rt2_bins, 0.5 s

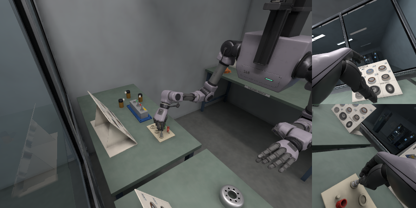R 517 -264 86, 3 6 -100, 87 49 6, 1, tips 15 38 124, 21 53 125, 5 55 126, -11 40 59, -27 38 54. L 411 263 280, 78 -24 -58, -62 -22 -75, 96, tips 15 12 123, 26 -105 124, 5 -106 125, -16 -106 122, -40 -102 103. Base. Camera 960 384 786, -44 -72 -54, -85 52 0

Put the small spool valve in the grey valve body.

0 113 106 168 128 128 119 255 128 128 128 128 128 128 128 128 128 128 129 126 128 129 127 128 128 128 128 128 128 0 128 128 128 128 128 128 128 128 128 128 128 128 128 128 128 128 128 128
